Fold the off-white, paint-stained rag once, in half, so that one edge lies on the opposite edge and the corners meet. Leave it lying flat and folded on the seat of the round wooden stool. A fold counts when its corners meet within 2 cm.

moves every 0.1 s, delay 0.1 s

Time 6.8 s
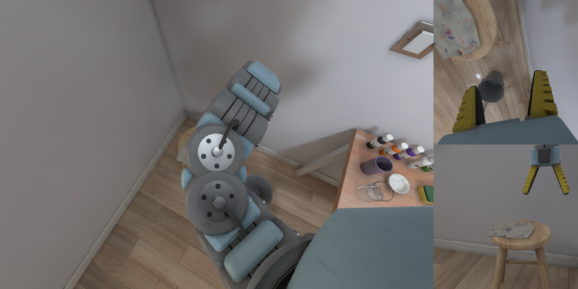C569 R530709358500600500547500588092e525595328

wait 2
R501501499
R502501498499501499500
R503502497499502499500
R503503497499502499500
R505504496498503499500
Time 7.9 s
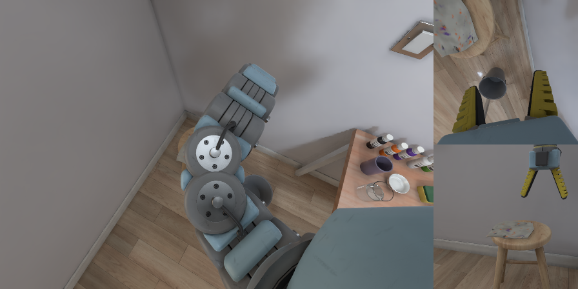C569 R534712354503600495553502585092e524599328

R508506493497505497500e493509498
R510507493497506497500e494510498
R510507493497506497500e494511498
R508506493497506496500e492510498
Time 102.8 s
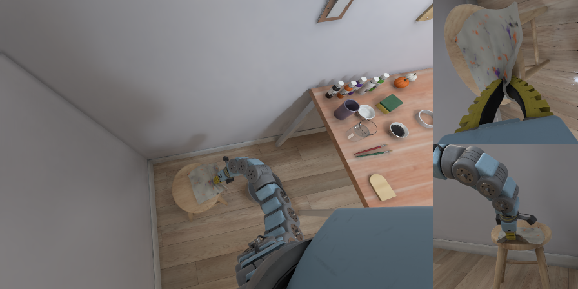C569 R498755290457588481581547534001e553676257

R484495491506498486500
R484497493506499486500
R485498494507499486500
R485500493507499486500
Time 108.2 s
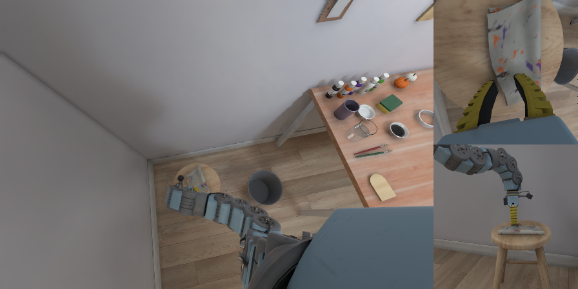C569 R466757274520597510586477547038e508681253

R496503499496500509500
R498505499
R498505500
R500502500500500501500
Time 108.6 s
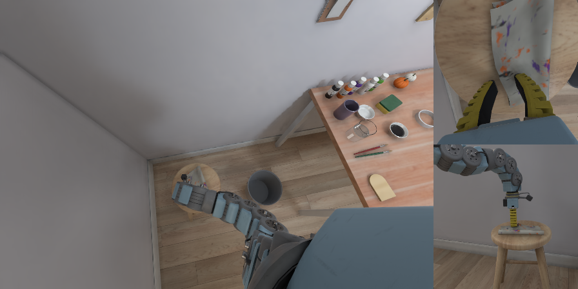C569 R465759273510599505587489547038e512682253

R500492500
R500481500
R500468501
R501459500
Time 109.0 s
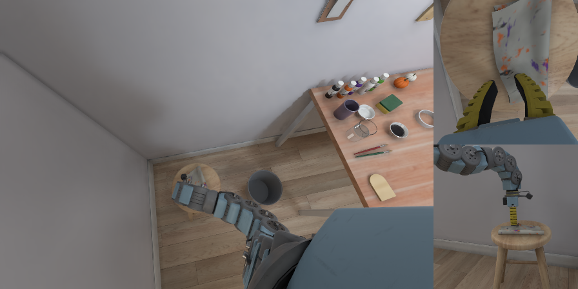C569 R465753273509599506587490547038e514679253

R500457500e501483508
R500462501e500481515
R500477501e499488512
hold
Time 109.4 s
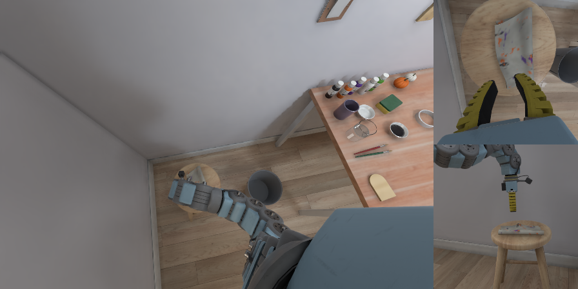C569 R465736274508599506587490548038e515672257

hold
hold
hold
hold
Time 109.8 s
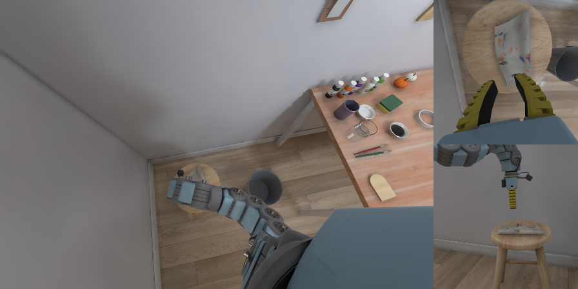C569 R465735273509599505587489547038e514672257

hold
hold
hold
hold
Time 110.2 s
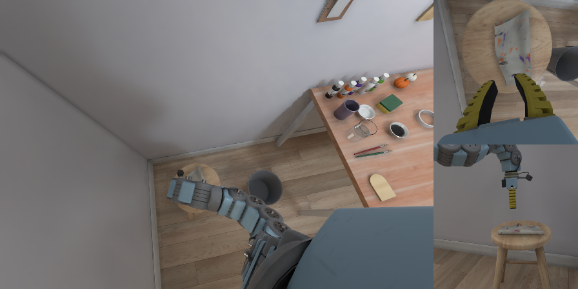C569 R465735273509599505587489547038e514672257

hold
hold
hold
hold
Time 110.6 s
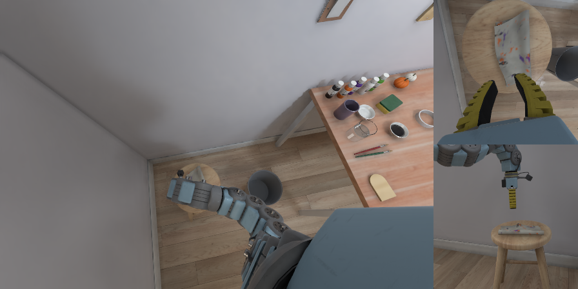C569 R465735273509599505587489547038e514672257

done
